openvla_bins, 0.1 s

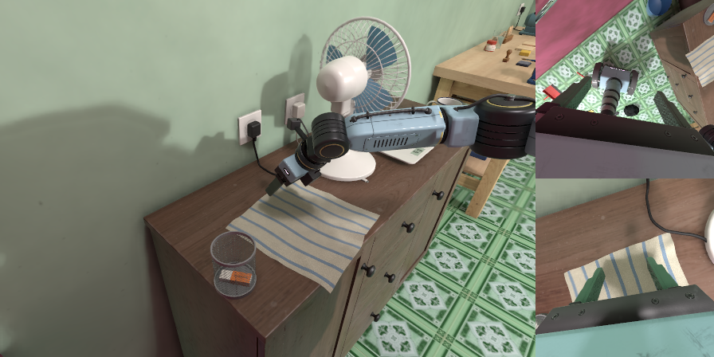R 37 12 799, -40 45 80, 72 -39 58, 74. L 203 81 125, -2 81 58, 0 -58 81, 110. Camera 1337, 2 -81 -58

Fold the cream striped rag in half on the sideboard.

146 127 131 119 132 121 130 128 128 128 128 128 128 255
